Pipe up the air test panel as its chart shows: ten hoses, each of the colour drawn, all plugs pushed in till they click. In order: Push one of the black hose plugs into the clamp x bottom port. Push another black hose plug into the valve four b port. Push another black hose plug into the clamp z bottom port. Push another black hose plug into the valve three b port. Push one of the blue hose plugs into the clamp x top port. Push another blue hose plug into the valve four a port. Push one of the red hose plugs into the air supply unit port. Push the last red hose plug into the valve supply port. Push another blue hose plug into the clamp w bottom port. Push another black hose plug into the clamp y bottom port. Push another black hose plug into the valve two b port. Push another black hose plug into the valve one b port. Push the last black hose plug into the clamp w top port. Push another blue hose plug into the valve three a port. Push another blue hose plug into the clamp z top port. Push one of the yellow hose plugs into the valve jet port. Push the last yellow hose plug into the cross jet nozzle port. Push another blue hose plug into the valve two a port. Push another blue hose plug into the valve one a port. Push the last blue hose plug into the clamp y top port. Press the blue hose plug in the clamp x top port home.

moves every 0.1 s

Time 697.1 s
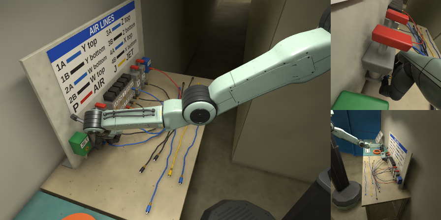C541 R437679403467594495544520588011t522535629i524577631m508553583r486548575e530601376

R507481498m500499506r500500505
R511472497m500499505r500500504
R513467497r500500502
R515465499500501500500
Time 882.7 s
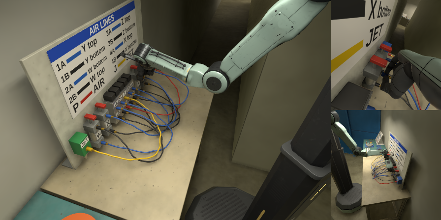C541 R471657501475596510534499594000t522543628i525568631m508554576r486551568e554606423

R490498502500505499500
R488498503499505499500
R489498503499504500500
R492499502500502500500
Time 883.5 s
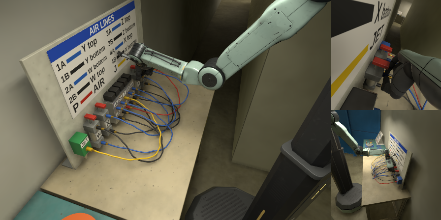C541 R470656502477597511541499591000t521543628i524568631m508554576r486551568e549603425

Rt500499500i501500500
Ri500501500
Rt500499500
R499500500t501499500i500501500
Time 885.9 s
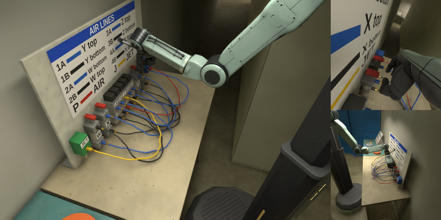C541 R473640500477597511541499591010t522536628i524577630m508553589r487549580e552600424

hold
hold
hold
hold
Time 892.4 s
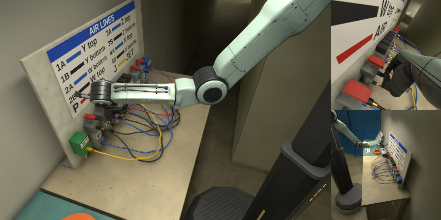C541 R447655420479598503531503595000t522549627i525561630m509554575r486551568e539595394

R500495500t504518489i504484488m500500501r500500501
R508487497t502506495i501496495m500499506r500498505
R516479492501500502500t501492500i499511500m499499510r500499506
R520472488502500506500t501486502i498516501m499499511r500497509
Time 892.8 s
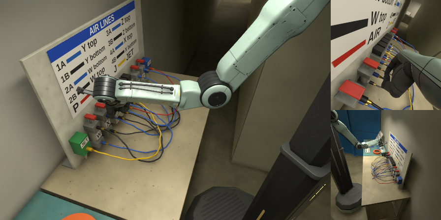C541 R451648418476597504530503595000t522546626i525567629m508553583r486550573e544599393

R520477487503500507500t500487503i498513502r500498508
R516488488503501507500m500499504
R507496493m500500502
R501500498500500501500
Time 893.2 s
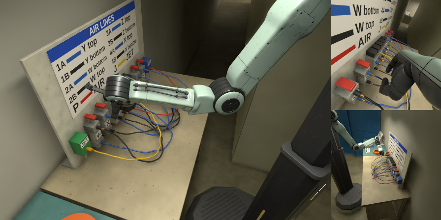C541 R456643414468594507531503595009t522536629i523577631m508552589r487548580e553604391

hold
hold
hold
hold
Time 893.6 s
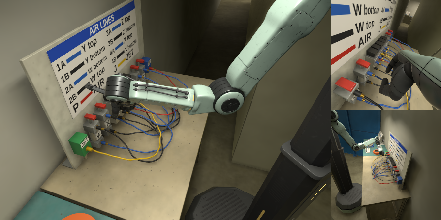C541 R457643414468594507530503595010t522536629i523577631m508552589r487548580e553604391

hold
hold
hold
R508495496500498500500t500498500i500502500
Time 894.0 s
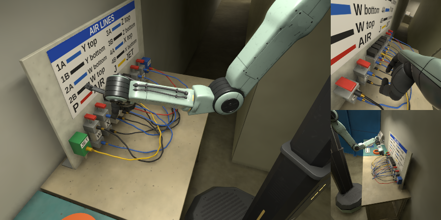C541 R457643414468594507530503595010t522536629i523577631m508552589r487548580e553604391

R517489491500496500500t500495500i499505500
R526485486500493501500t500491502i499508500
R531484483501492501500t500490502i499510500
R533483483501492501500t500491501i499509501
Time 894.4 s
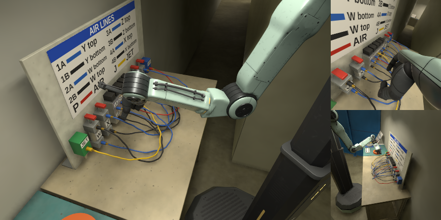C541 R469636407466594504520503598025t522526631i522587631m508552589r487548580e564608391

R532482484500492500500
R526485487500493500500
R518490490500495500500
R509496494
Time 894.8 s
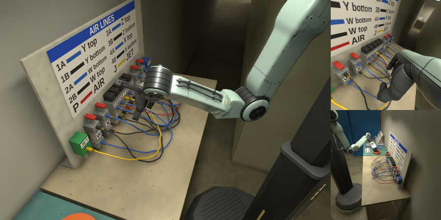C541 R479630402465594501511503599030t522522630i522591632m508552589r487548580e575612391

hold
hold
hold
R500499500500499500500
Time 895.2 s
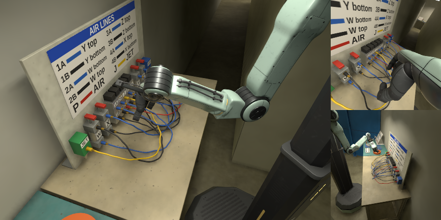C541 R479630402466594501510503599030t522522630i522591632m508552590r487548580e575612391

hold
hold
hold
hold
hold
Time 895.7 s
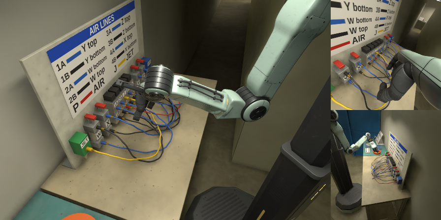C541 R479630402465594501510503599030t522522630i522591632m508552590r487548580e576612391

hold
hold
hold
hold
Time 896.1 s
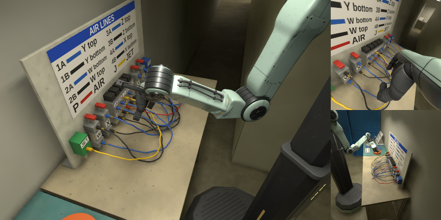C541 R479630402465594501510503599030t522522630i522591632m508552590r487548580e576612391

hold
hold
hold
hold
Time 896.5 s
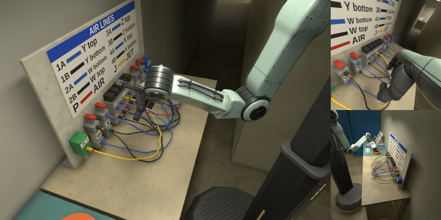C541 R479630402465594501510503599030t522522630i522591632m508552590r487548580e576612391

done
